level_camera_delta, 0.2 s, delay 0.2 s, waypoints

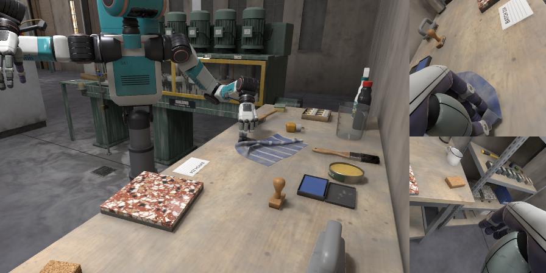R -525 111 745, 0 100 0, 27 0 -96, 93, tips 15 -10 122, 21 103 119, 4 105 123, -13 105 119, -28 101 98. L 157 376 1030, 0 100 0, 6 0 100, 4, tips 15 -38 123, 24 -64 123, 7 -51 124, -9 -32 78, -18 -32 70. Camera 411, 0 34 94, 100 0 0

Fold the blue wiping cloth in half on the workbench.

R500500500 L519470465500474500497t501491497i500503500m499506497r500501499l501500500
